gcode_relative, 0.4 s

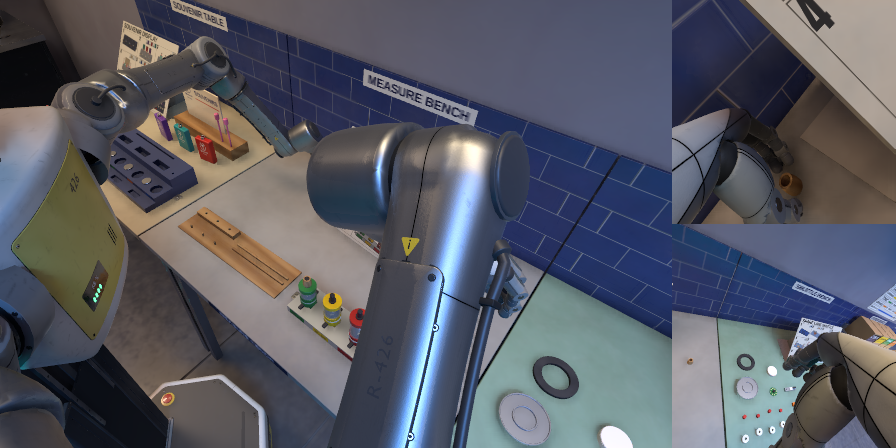R 600 -205 500, 0 0 -100, 100 0 0, 104, tips 9 -10 133, 25 112 135, 7 113 135, -11 113 131. L 614 591 21, 0 0 -100, -97 -26 0, 38, tips 14 -23 134, 26 -78 135, 7 -78 135, -11 -43 71. Base. Camera 429 -441 892, 12 69 -72, 99 -16 1

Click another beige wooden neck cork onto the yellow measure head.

T2 G91 G1 X0.3 Y-0.1 Z-0.4 A0.0 B0.0 C0.0 S29.4
T2 M100 (thumb) 0.8 -3.9 0.0
T2 M100 (index) 0.2 5.6 0.0
T2 M100 (middle) 0.0 6.1 0.0
